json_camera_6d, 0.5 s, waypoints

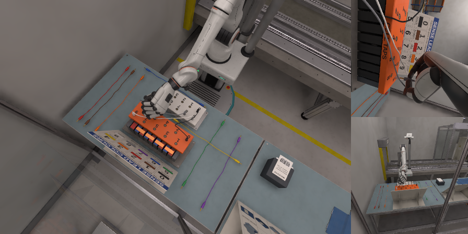R -170 -49 988, -89 11 45, -6 93 -36, 0, tips 24 50 155, 26 78 157, 9 63 93, -14 59 83, -31 58 76. Base. Camera 1113, 5 -35 -94
{"arm": {"position": [-0.170, -0.049, 0.988], "rotation": [0.458, 0.351, 0.817, -0.065, 0.929, -0.363], "gripper": 0.000, "thumb": [0.024, 0.050, 0.155], "index": [0.026, 0.078, 0.157], "middle": [0.009, 0.063, 0.093], "ring": [-0.014, 0.059, 0.083], "little": [-0.031, 0.058, 0.076]}, "base": [0.000, 0.000, 0.000]}

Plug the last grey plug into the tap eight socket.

{"arm": {"position": [-0.172, -0.045, 1.006], "rotation": [0.470, 0.391, 0.792, -0.063, 0.909, -0.412], "gripper": 0.000, "thumb": [0.025, 0.059, 0.151], "index": [0.028, 0.069, 0.152], "middle": [0.009, 0.064, 0.090], "ring": [-0.014, 0.061, 0.080], "little": [-0.031, 0.059, 0.073]}, "base": [0.000, 0.000, 0.000]}
